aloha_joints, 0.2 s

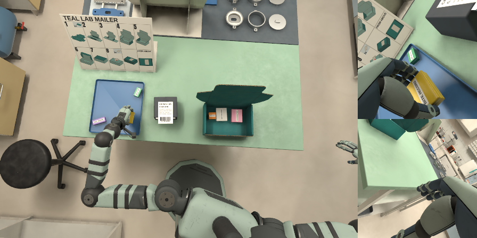R joints 134 59 7 53 -12 -73 -85, 514 -503 994, 10 14 -98, 57 80 17, 81, tips 12 -10 103, 18 88 105, 3 90 106, -11 90 102. L joints 99 117 94 115 66 4 -83, 324 530 922, 1 0 -100, -99 -17 -1, 56, tips 13 -6 104, 17 -74 105, 3 -74 105, -11 -74 102. Torso joints 688. Base. Camera 224 238 1964, 17 5 -98, 35 -94 1
[1.736, 2.036, 1.639, 2.012, 1.146, 0.065, -1.441, 0.69, 0.013, -0.006, 0.104, 0.017, -0.074, 0.105, 0.003, -0.074, 0.105, -0.011, -0.074, 0.102, 2.336, 1.030, 0.130, 0.923, -0.217, -1.281, -1.492, 1.00, 0.012, -0.010, 0.103, 0.018, 0.088, 0.105, 0.003, 0.090, 0.106, -0.011, 0.090, 0.102, 0.688, 0.000, 0.000, 0.000]

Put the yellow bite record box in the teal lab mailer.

[1.736, 2.023, 1.665, 2.021, 1.173, 0.064, -1.418, 0.50, 0.013, -0.018, 0.104, 0.017, -0.067, 0.105, 0.003, -0.071, 0.105, -0.010, -0.073, 0.102, 2.335, 1.030, 0.131, 0.923, -0.217, -1.281, -1.492, 1.00, 0.012, -0.010, 0.103, 0.018, 0.089, 0.104, 0.003, 0.090, 0.105, -0.011, 0.090, 0.102, 0.688, 0.000, 0.000, 0.000]
